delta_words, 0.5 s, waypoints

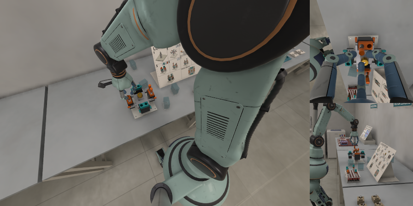R -149 465 323, 0 100 1, 12 -1 99, 28, tips 0 -22 146, 19 11 146, -19 11 147. Base. Camera 665, 0 87 50, 100 0 0

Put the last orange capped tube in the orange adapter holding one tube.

R right 173 up 14 away 37 cw 2 open 1t500500500i500500500m499501500 B500500500
